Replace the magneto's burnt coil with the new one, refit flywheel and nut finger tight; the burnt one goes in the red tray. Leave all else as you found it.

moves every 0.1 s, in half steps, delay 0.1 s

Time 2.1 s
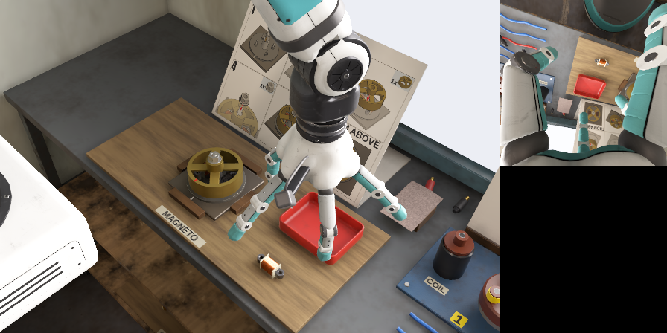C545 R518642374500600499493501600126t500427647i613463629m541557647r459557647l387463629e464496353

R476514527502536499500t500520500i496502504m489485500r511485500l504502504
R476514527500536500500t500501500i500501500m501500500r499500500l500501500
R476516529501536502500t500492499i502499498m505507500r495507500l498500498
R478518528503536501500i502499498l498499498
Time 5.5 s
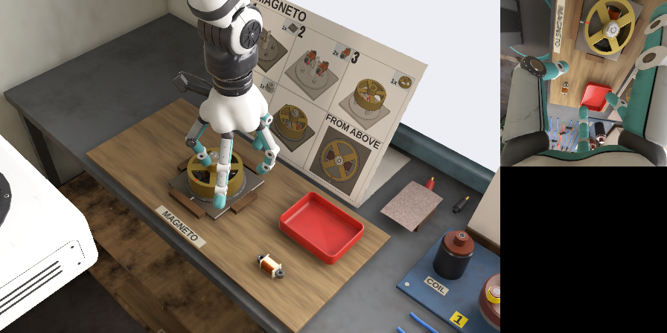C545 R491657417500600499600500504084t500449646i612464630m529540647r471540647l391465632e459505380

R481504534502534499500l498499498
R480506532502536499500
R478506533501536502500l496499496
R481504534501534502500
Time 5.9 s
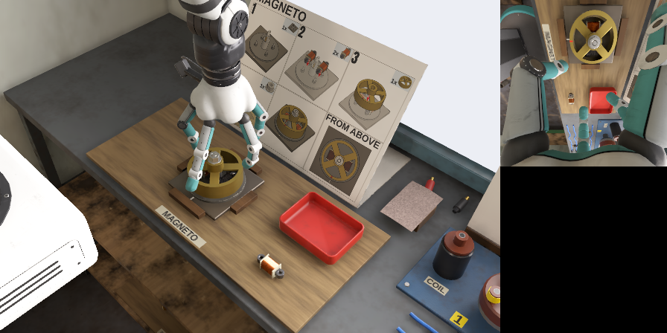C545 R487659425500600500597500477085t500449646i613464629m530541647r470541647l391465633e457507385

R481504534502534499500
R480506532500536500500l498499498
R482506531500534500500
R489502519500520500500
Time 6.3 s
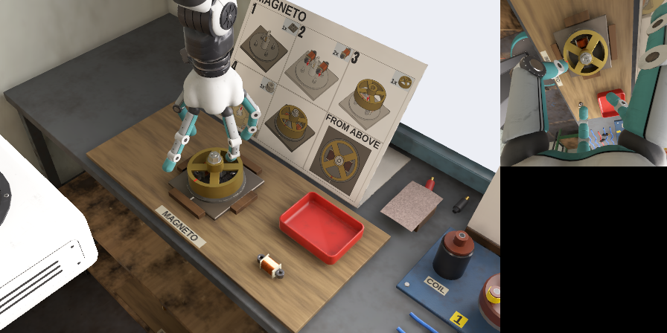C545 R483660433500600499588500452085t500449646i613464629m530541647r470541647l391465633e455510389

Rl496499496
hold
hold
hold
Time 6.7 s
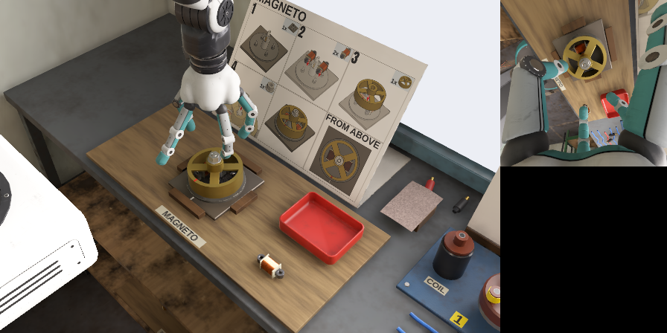C545 R482660433500600499587500450085t500449646i613464629m530541647r470541647l391465632e455510390

hold
R499506498502514499500t500503500m498497500r502497500
R500514500502528499500t500507500m496494500r504494500
R499518503500532500500t500510500m494492500r506492500
R500516504500532500500t500511500m493491500r507491500
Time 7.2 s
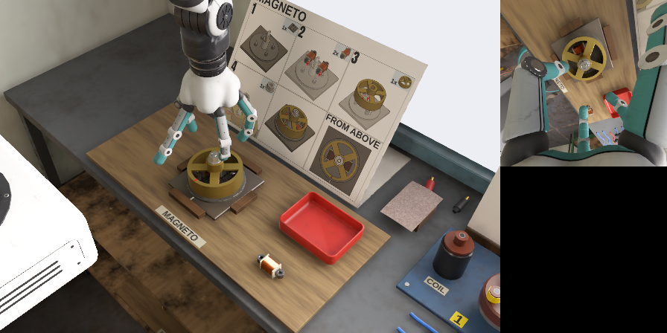C545 R482662434500600500579500439076t500454647i613464629m527537647r473537647l390465632e455512391

R499516503500532500500t500511500m493490500r507490500
R499514503500532500500t500505500m497495500r503495500
R499514503502532499500t500505500m497496499r503496499
R501516502502532499500t500503499m497497499r503497499l497499497
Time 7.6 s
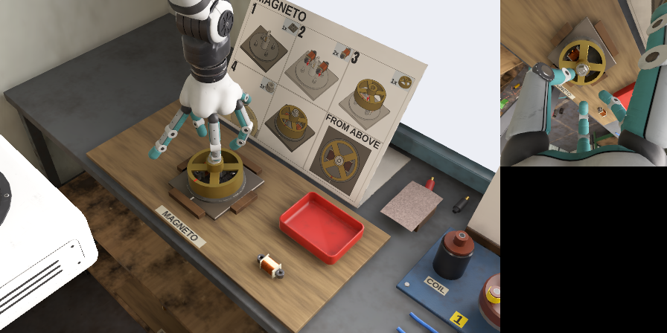C545 R482666435500600499562499422054t500465647i613464629m521528647r479528647l390465632e456514394

R501516502500530500500t500510497i496501504m494492497r506492497l499499499
R499516503501530502500t500500501i500499500m500499500r500499500l497499497
R499516503500532500500t500505499i498500502m498497499r502497499l498499498
R501514502500530500500t500497501i501500499m502503501r498503501l496499496
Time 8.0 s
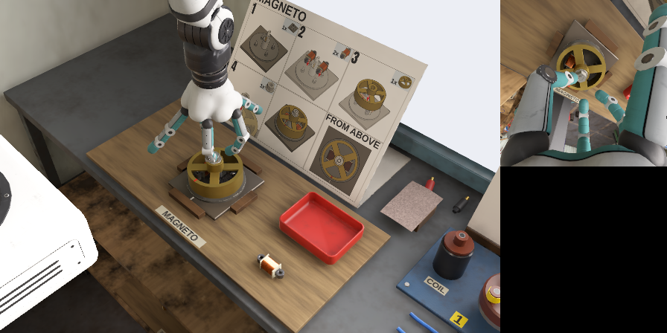C545 R482670436500600500542500409043t500470646i612463630m517524646r483524646l390464632e457518396

R500508500502518499500
hold
Ri503499497
R500498496500500500500i503499497
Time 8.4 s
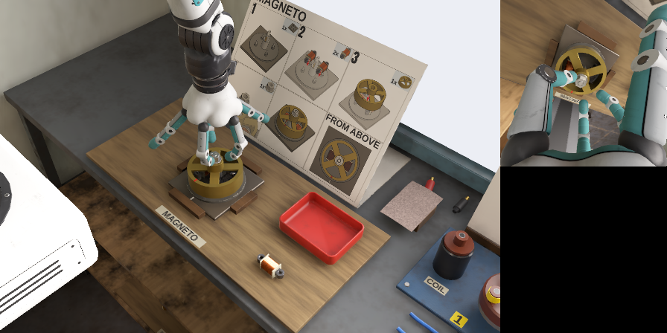C545 R482672437500600500531500405047t500469646i611464631m519526646r481526646l390464632e458518397

R499500498t500501500i502499498m500499500r500499500l498499497
R499506498t500504500m498497500r502497500
R497512499500502500500
R496516500t500504500m497497500r503497500
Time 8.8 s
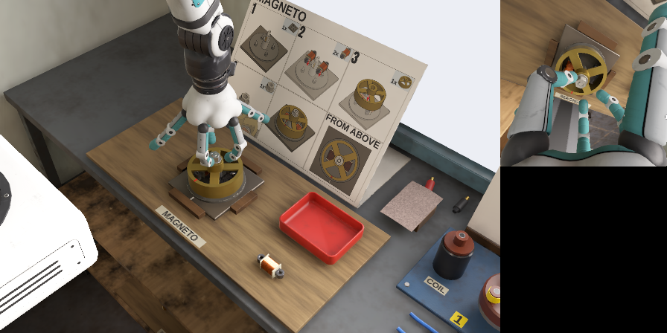C545 R482674437500600500530500405042t500472646i612464630m517524646r483524646l391465633e458520398

R496516500t500504500m497497500r503497500
R497516499m498497500r502497500
R498514501500502500500t500503499m499498499r502498499l496499496
R497508499t500511495i498501502m494492496r506492496l498500499
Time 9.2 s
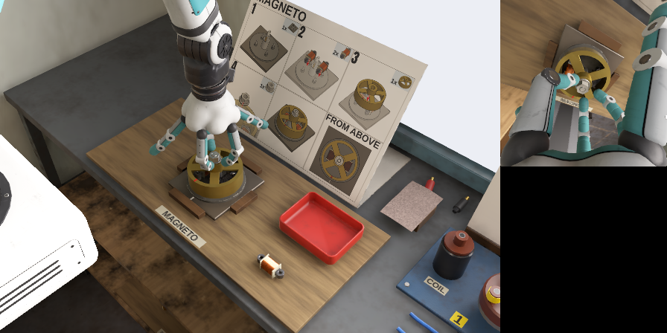C545 R481677438500600500530500404034t500476646i612463630m515521646r485521646l391465633e459523400

Rt500499500i501500499m500501500r499500500l496499496
Rt500504499i499500500m497496499r502496499l497499497
Rt500509495i497501503m495493496r505493496l502500502
Rt500513493i494502505m493490494r507490494l506502505
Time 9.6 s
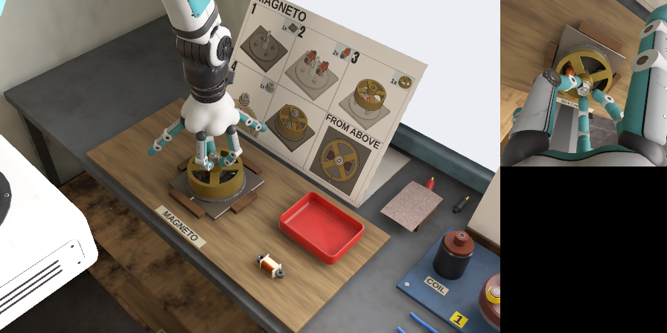C545 R481678438500600500529500404021t500482644i609465633m511515644r489515644l389464631e459523400

Rt500494503i504499496m503504503r497504503l498499498
R500498496t500491505i505498495m506507505r494508505
Rt500491505i506498495m506508505r494509505
Rt500497502m502503502r498503502
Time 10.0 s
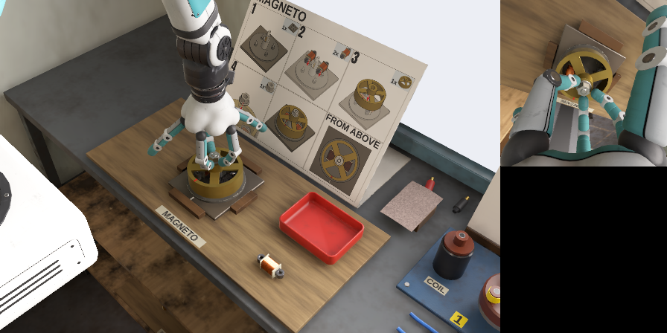C545 R481678437500600500529499404032t500475647i612464630m514519647r486519646l388463630e459523400

Rt500501499
hold
Rt500506499m497496499r502497499
Rm496495499r504495499
Rt500505500m496495500
Rt500505500m497496500r503496500
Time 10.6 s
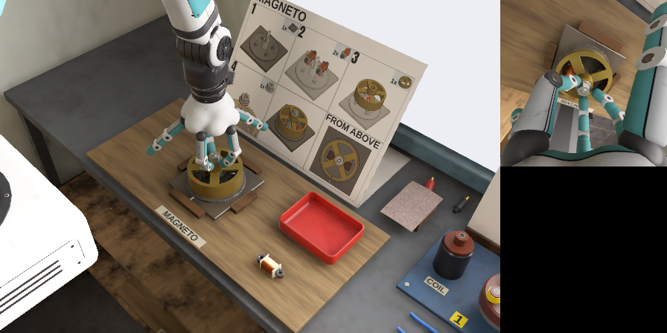C545 R481678438500600500529499404025t500480647i613463629m512517647r488517646l387463629e458523400

Rt500501500m497495500r503496500
Rt500499499m497495499r503496500
Rt500499499m499499499r503496500
Rt500505498m497496497r502498498
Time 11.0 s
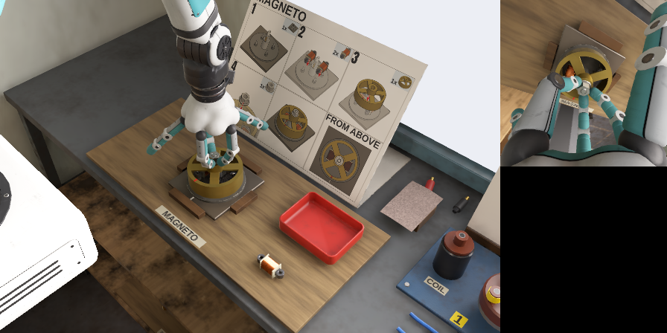C545 R481678437500600499529499404019t500480647i613463629m510514648r491513647l387463629e459523400

Rt500514494i498501502m493491494r506492494l504501503
Rt500520489i495502505m489485490r509487490l506502505
Rt500520488i494502505m488484489r510486489l506502505
Rt500519489i494502505m489485489r510486490l506502505
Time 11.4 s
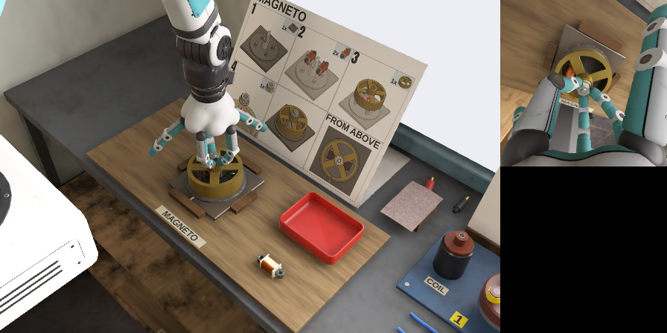C545 R481678437500600499529499404018t500482646i609465633m510514647r491513647l393465633e458523400

Rt500516491i494502505m491487491r508489492l506502505
Ri494502505l506502504
Ri494502505l506502504
R501500497503490501500i496501503l506502504
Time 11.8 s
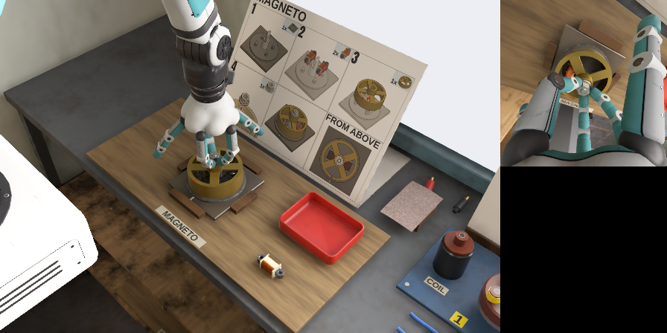C545 R481678437500600499529499404018t500482646i602467639m510514647r491513647l400467639e458523400

R501500497501468502500l506502504
R499500498500450500500t500518490m490485490r509488491l507502504
R499500498500444500500t500520488m490483489r511487489l506502503
R498500496501444502500t500521487m489481488r513485488
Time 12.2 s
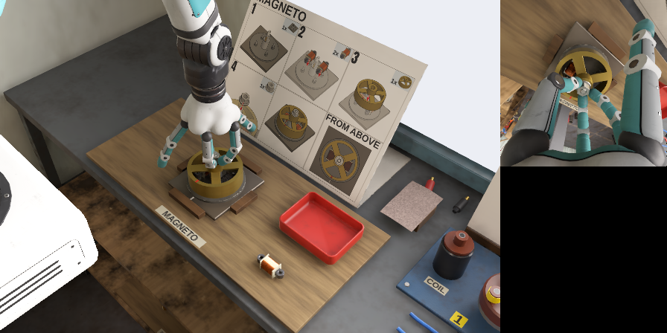C545 R481678438501600500557499418018t500482646i600467640m507516647r488511647l407470643e458523400

R498500496501444502500l504501502
R499500498500444500500
R499500498500444500500m492479487l502501501
R499500498501442502500
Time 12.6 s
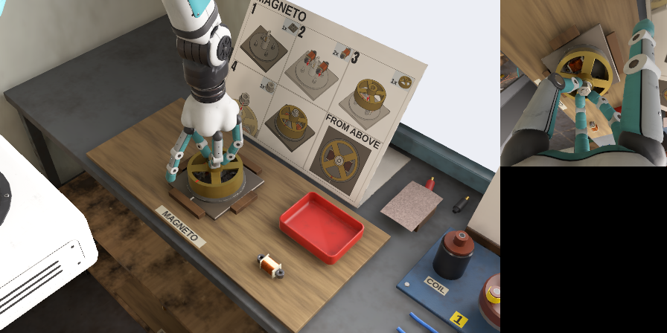C545 R481678438500600499585499448019t500483646i600467640m503519647r485508646l411471645e458523400

R499500498501442502500
R500500500500444500500
R501498502502444499500
R502498504503444501500
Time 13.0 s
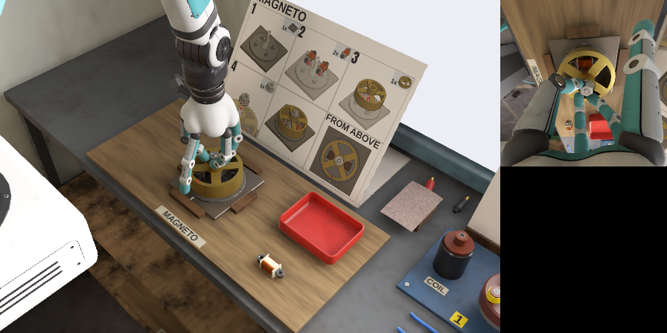C545 R481678437500600499599499488018t500485645i600467640m500520646r485504645l411471645e458523400

R502498504501444502500
R502496504501444502500
R503496505502444499500r511497494
R501496506502444499500
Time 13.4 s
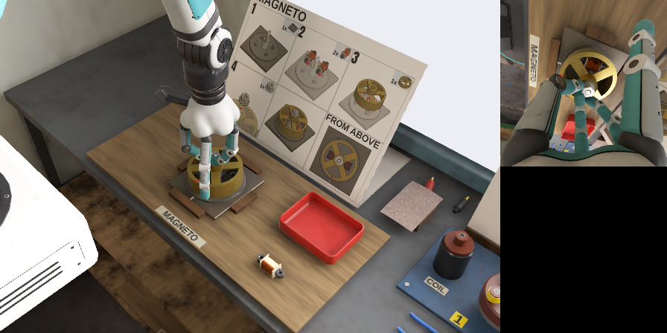C545 R481678436500600499596501529011t500488644i600467640m495519645r492499640l411471645e459523400

R502494508502444499500
R502494508503444501500m504477491r509500497
R500494509503444501500
R498492510502454499500
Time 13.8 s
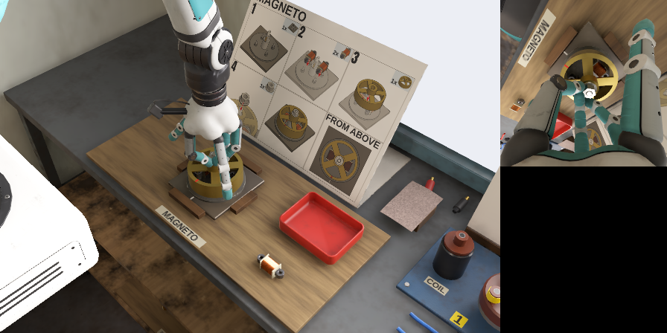C545 R481679436499600499575501566008t500490643i600467640m491516642r492498639l411471645e459524400

R498492510502476499500
R497494508t500512493m506483494
Rt500512492m505483494r509501498
Rt500492504i510497492m515497505r500514508l481494488
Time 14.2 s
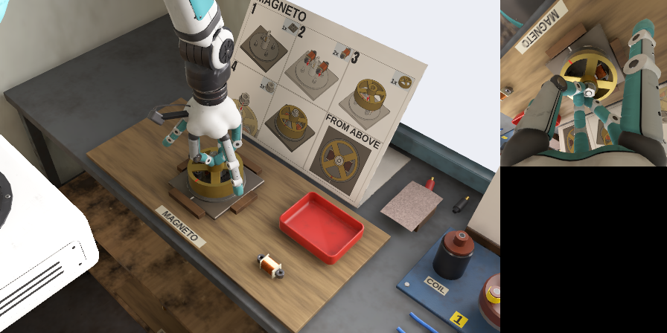C545 R481678436500600499568501573006t500491643i600467640m492514642r492497639l411471645e459523400

Rt500490504m516503505r495517508l482494489
Rt500488503m519505504r493519507l485495490
Rt500489501m520507502r493521504l490497492
Rt500490500i504499497m520509500r493523503l493498494
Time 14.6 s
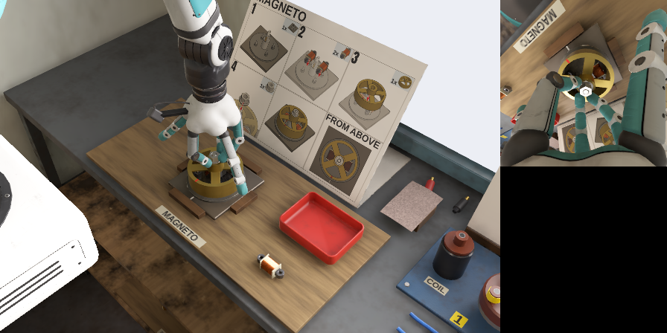C545 R481678438500600500568500573026t500478646i608465634m508519646r485514646l392465633e458523400

Ri504499496m516509500r495515501
Ri504499496m507503500r499504500
Rm499499501r501498500
Rm496498501
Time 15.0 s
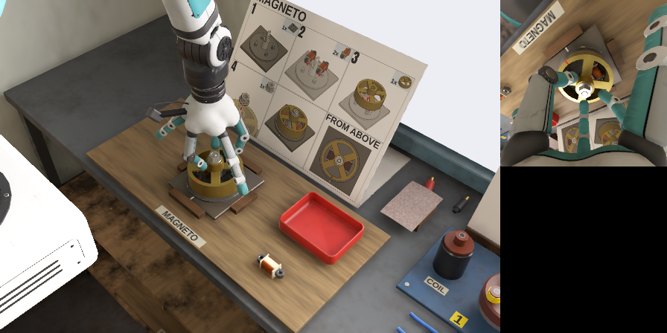C545 R481678438500600500568501573046t500471646i612464630m521525646r482526647l388464630e459523400

Rr501498500
Rm498499500
hold
Rt500498501i499500501m500501501r499501501
Rt500484505i493502506m508512504r491512504l506502505
Rt500464506i484505512m521529505r478529505l516505512
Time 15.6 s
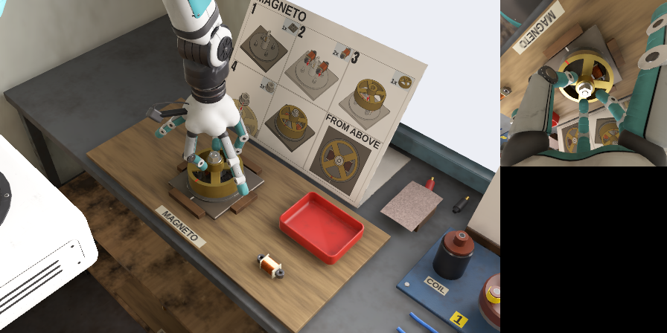C545 R481678438500600500568501573045t500469647i612464629m518525647r482525647l388464630e459523400

Rt500452501i477507515m530541500r470541500l523507515
Rt500459496i480506512m527536496r474536496l520507512
Rt500474494
Rt500487496i494502503
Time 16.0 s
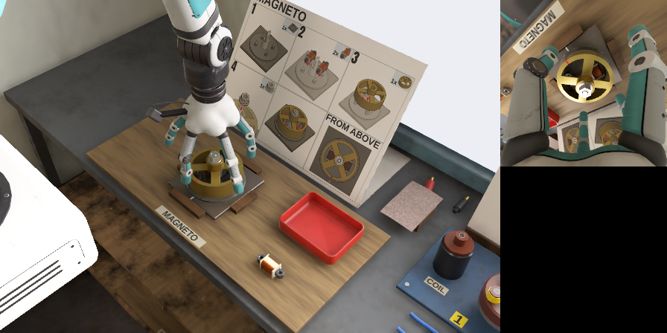C545 R481678438500600500568501573150t500417649i590471645m549567649r451567649l411471645e459523400

hold
hold
R499498498502512499500t500504500i498501500m499500499r500500499l502500500
R499498498502524499500t500509500i495502500m497497499r502497499l505501500
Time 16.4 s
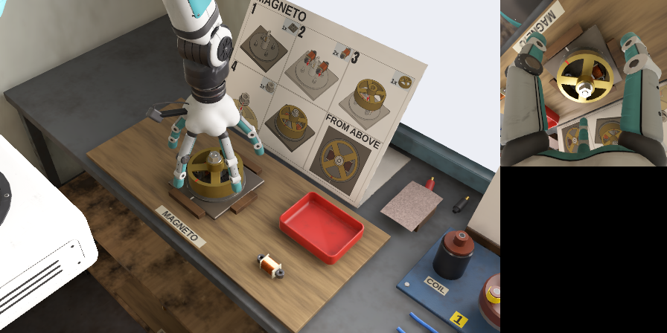C545 R481678438500600500569500573158t500409646i586472647m553572647r448572647l414472647e459523400

R501498497500528500500t500511500i493503500m496494500r504494500l508502500
R501498497500526500500t500510500i491503500m495493500r505493500l509503500
R501498497500526500500t500508500i491503500m494492500r506492500l509503500
R499498498500528500500t500506500i490503500m494492500r506492500l510503500
